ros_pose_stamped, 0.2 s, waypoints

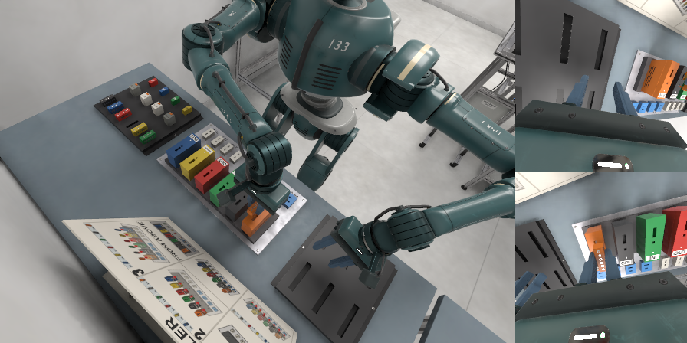R 451 140 106, -1 0 -100, 0 -100 0, 15. L 408 330 63, 26 -33 -91, 0 -94 34, 46. Base. Camera 689 271 668, -46 -29 -84, -66 74 11
right_pose: {position: {x: 0.4515, y: 0.1401, z: 0.1065}, orientation: {x: 1.000, y: 0.001, z: -0.003, w: 0.001}}
right_gripper: {position: 0.0151}
left_pose: {position: {x: 0.4079, y: 0.3298, z: 0.0631}, orientation: {x: 0.977, y: 0.022, z: 0.129, w: 0.171}}
left_gripper: {position: 0.0458}
base: {forward: 0.0000, left: 0.0000, turn_left: 0.000}

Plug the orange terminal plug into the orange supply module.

right_pose: {position: {x: 0.4516, y: 0.1490, z: 0.0965}, orientation: {x: 1.000, y: 0.001, z: 0.000, w: -0.001}}
right_gripper: {position: 0.0000}
left_pose: {position: {x: 0.4081, y: 0.3298, z: 0.0630}, orientation: {x: 0.977, y: 0.022, z: 0.129, w: 0.171}}
base: {forward: -0.0001, left: -0.0001, turn_left: 0.000}
